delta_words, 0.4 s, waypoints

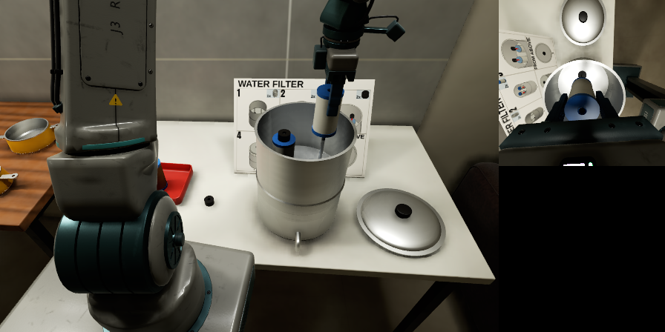R 158 323 539, 0 100 0, -9 0 -100, 53. Base. Camera 679, -2 68 73, 100 4 0

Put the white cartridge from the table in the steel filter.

R right 1 down 69 near 2 tipaway 0 close 7 B500500500
